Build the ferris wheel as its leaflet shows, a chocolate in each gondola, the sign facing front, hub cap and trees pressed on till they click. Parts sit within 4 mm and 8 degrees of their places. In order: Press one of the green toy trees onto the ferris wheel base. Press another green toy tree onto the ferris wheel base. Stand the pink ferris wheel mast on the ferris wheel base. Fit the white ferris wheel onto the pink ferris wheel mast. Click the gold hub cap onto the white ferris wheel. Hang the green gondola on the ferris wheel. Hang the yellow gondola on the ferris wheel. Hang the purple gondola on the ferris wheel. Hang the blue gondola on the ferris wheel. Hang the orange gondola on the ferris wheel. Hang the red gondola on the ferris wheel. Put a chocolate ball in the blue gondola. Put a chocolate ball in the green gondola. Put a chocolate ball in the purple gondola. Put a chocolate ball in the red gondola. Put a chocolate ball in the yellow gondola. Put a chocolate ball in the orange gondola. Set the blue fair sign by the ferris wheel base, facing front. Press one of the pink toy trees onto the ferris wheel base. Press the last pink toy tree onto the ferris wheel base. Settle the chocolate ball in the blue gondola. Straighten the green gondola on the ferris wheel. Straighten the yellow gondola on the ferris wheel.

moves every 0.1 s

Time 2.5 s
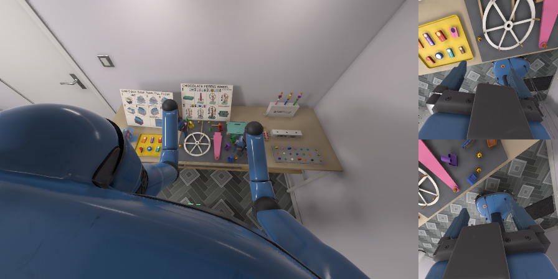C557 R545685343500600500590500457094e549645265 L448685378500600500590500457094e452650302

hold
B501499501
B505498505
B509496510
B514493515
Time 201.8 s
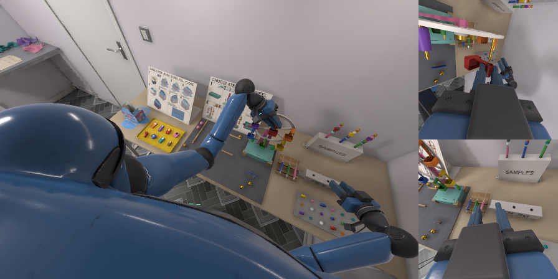C557 R634656294509553584599500489033e559657223 L573626347572563472556423471016e490636312

L503499504
L504500507501500501500
L504500509
L503499506
hold
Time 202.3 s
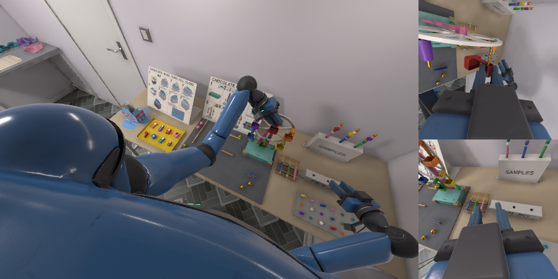C557 R634657294509553584599500489033e559657223 L574626350571564472557424470016e491633315

hold
hold
hold
L503499507499500500500
L507499514
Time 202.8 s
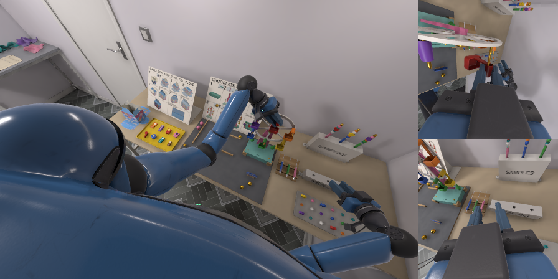C557 R634656294509553584599500489033e559657223 L575626351571564472557424470016e492633316

L508499516
L507500515
L505499512
L503500508
L501501504
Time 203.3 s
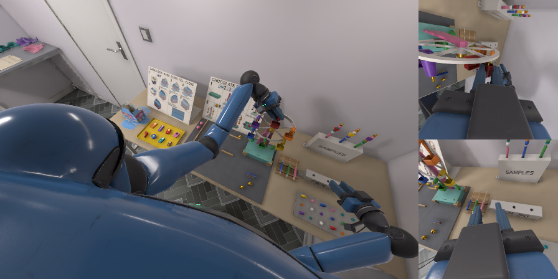C557 R634656294509553584599500489033e559657223 L579626359571564472557423470016e494628320

L500502501499499500500
L499502500
L499501500500500500500
hold
hold
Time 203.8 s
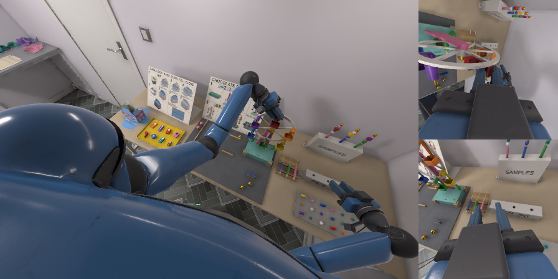C557 R634656294509553584599500489033e559657223 L578627359572564472557423471016e494628320

L500499499499498500500
L501498499499497499500
L501499501
L501500502
L501501502
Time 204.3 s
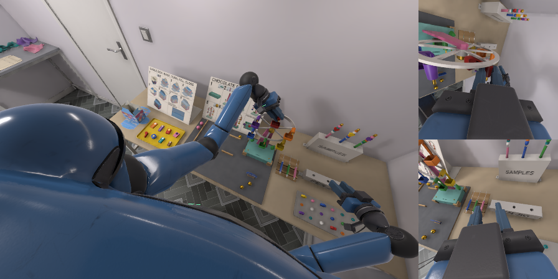C557 R634656294509553584599500489033e559657223 L579627359573563473557423473016e494628320

L501502501500499500500
hold
hold
hold
hold
L500499499499501500500
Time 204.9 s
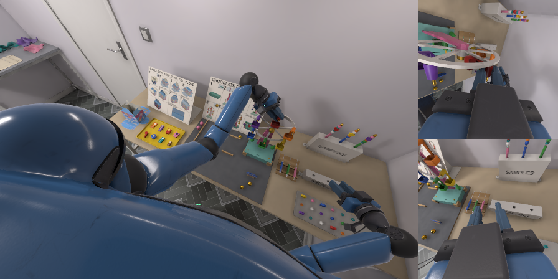C557 R634656294509553584599500489033e559657223 L579627360573563474557422474016e494629320

L500498499499501501500
L500498502
L500499504
L500501503
L500502501
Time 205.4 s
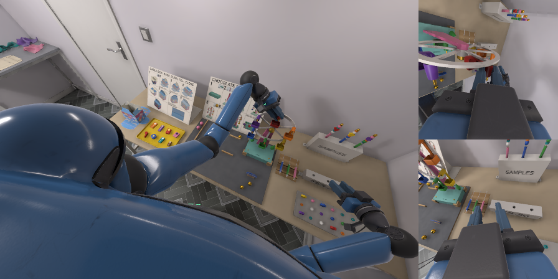C557 R634656294509553584599500489033e559657223 L579627360572563472558423474016e494627321

hold
hold
hold
L500501499
L499501498
L499500497
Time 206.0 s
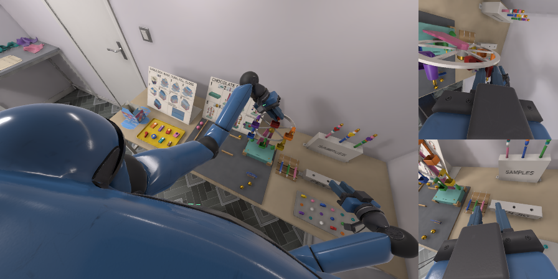C557 R634656294509553584599500489033e559657223 L579627360572563472558423474016e494628320

L499500496
L497499493
L495499491500501499500
L494499489
L493500489501501500500
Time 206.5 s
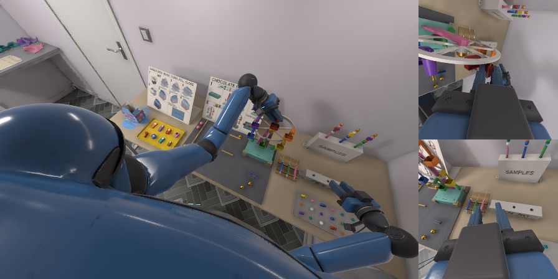C557 R634656294509553584599500489033e559657223 L577627356573563472557422474016e492631318

L494499489
L495499489501501500500
L495499489
L495498488500501499500
L495499488
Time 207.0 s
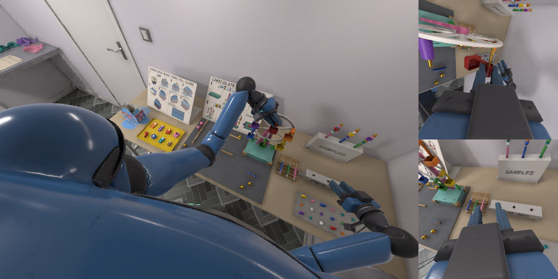C557 R634656294509553584599500489033e559657223 L574626350573563472556422471016e490635314

L494499489501501500500
L496499493
hold
hold
hold
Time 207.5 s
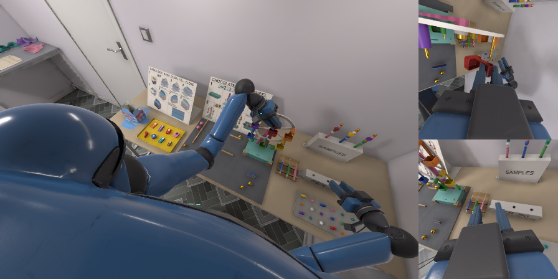C557 R634656294509553584599500489033e559657223 L572626347572563472556423470016e490636312

hold
L501500503
L502501505501500501500
L503501508
L504500509500500501500
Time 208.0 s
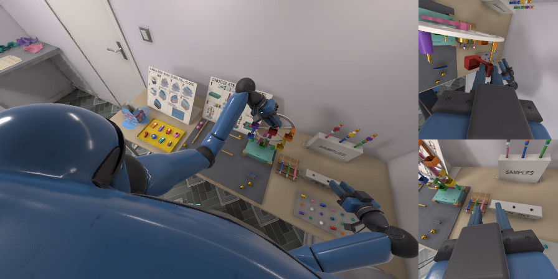C557 R634656294509553584599500489033e559657223 L573626349572564472557423470016e491635314

L503500506
hold
hold
hold
L503499506
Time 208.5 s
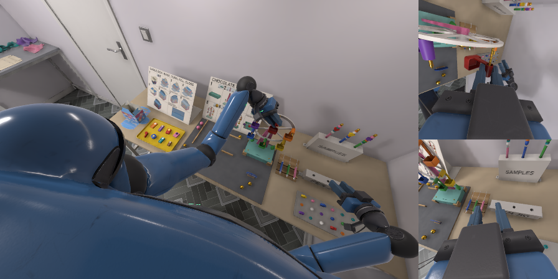C557 R634656294509553584599500489033e559657223 L574627350571564472557424470016e491634315

L506499514
L507499516
L507499514
L506499511
L505500508500500499500
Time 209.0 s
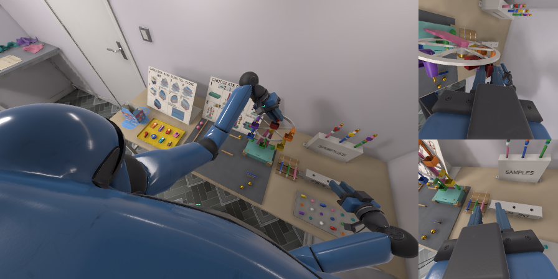C558 R634657294509553584599500489033e559657223 L578626358571564472557424470016e494629319

L503501504
L501501501
L500501500
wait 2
L500500500500500500520
hold
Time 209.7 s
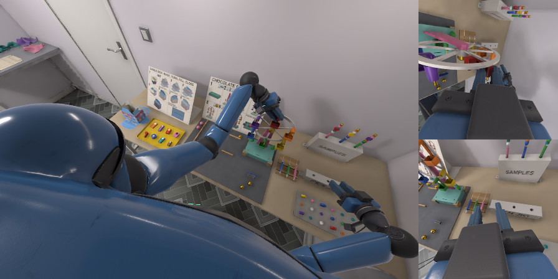C557 R634656294509553584599500489033e559657223 L579627359572564472556423470016e494628320

hold
hold
hold
hold
L498498500
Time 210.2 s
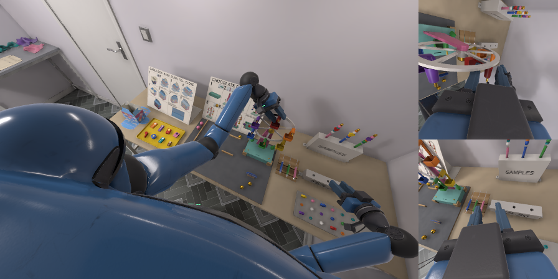C557 R634656294509553584599500489033e559657223 L579627359572564472557423470036e494628320

L489492504501500501500
L478488509502500501500
L466496513505500502500
L458510515509499504500
L455519517512498505500
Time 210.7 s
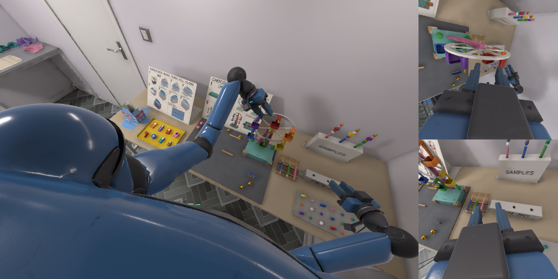C557 R634656294509553584599500489033e559657223 L562627365569570480560430463036e488631321

L457525518513498505500
L464531521514498506500
L471535523516498507500
L478540523517498507500
L483543524516497507500
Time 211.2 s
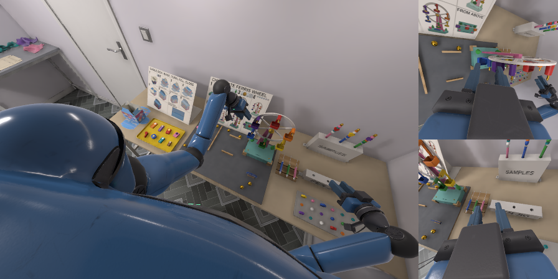C557 R634656294509553584599500489033e559657223 L545646377561579505569450448036e478640315

L487545524516497507500
L489546524517497507500
L490546524517497507500
L489544526517497506500
L489543527517497506500
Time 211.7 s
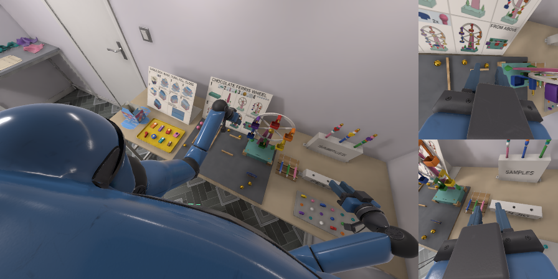C557 R634656294509553584599500489033e559657223 L538672392549581533577478440036e474646305

L489542527517497507500
L489541525516498506500
L490539521514498505500
L492534513509498503500
L496527505505499501500
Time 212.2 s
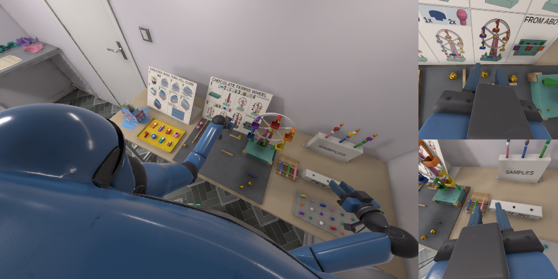C557 R634656294509553584599500489033e559657223 L533693402541575552580499440036e472648301

L499515501
L500505499
hold
hold
L500507500
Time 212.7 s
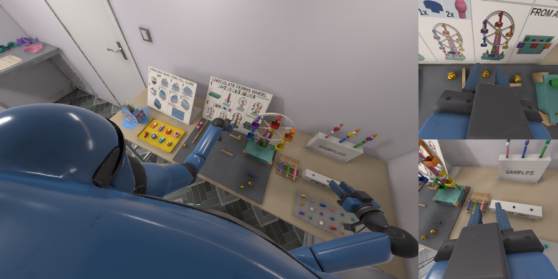C557 R634656294509553584599500489033e559657223 L533696403540574554580500440036e471649300

L500515501
L500515501
L500512500
L500510500
L500509501
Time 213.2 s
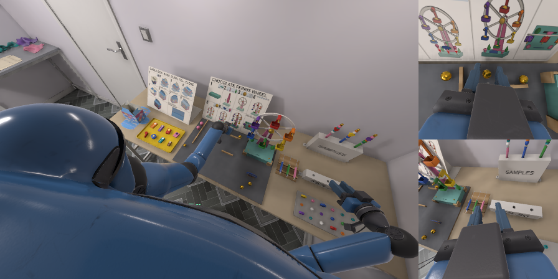C557 R634656294509553584599500489033e559657223 L533703403540574553580500440036e472648301

L500505501
hold
hold
L500500499500500500481
hold
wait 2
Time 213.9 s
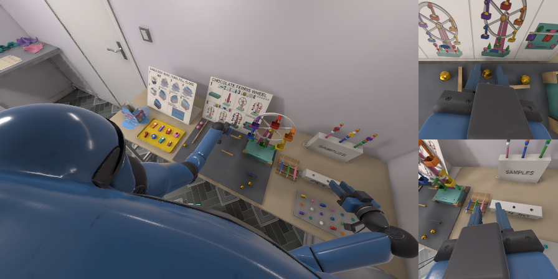C557 R634656294509553584599500489033e559657223 L533704403540574553580500440026e472648302

hold
L500500500500500500494
L500499500
L499494501
L499488501
L500481501
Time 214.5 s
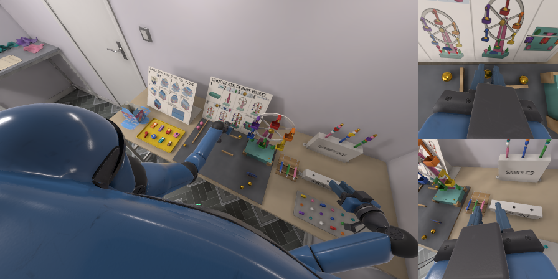C557 R634656294509553584599500489033e559657223 L533701403540574554580500440020e472648301

L500477500
L500484500
hold
hold
hold
hold
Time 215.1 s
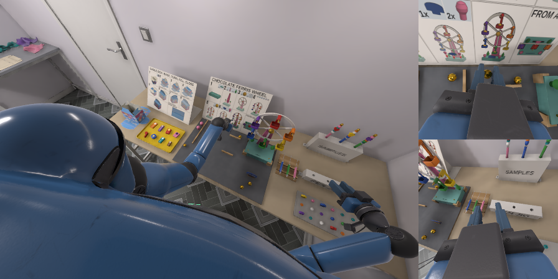C557 R634656294509553584599500489033e559657223 L533695403540574553580500440020e472648301

L498488480501498499500
L497477461503496498500
L499473454504496498500
L504472455504496498500
L510473458504496498500
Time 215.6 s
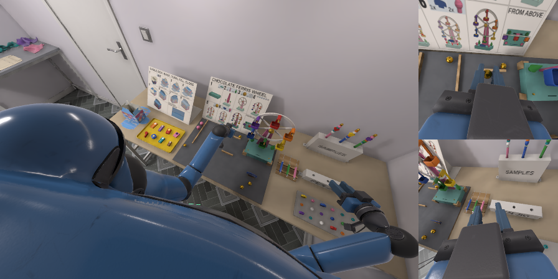C557 R634656294509553584599500489033e559657223 L533684385539570560584500445020e466655285

L517474461504496497500
L524475462504496497500
L528476463504496498500
L531478466503496498500
L531481472503497498500
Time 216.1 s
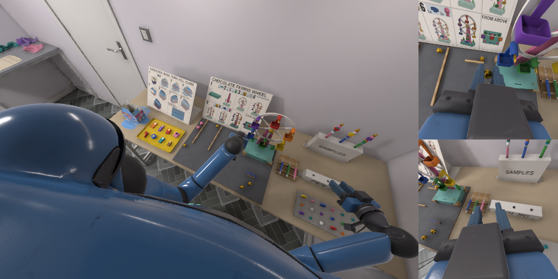C557 R634656294509553584599500489033e559657223 L546670364537564568588501452020e465656276

L527489490502498498500
L520497506501499499500
L511500508
L503500503
hold
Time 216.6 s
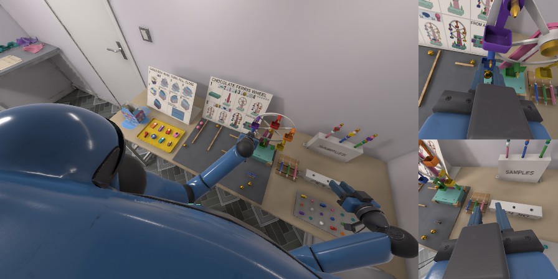C558 R634657294509553584599500489033e558657222 L555668363536562570589500454020e470655278

hold
hold
hold
L505501509
L509502517
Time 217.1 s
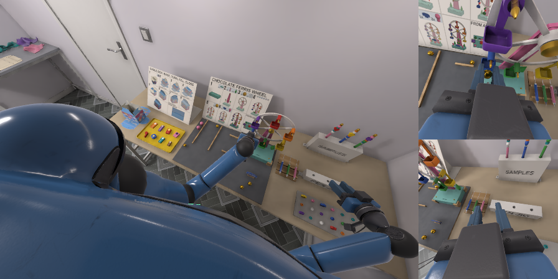C557 R634656294509553584599500489033e559657223 L556668365536562570589500454020e472654280

L508503517
L506503513
L504503508
L501504505
L500503502
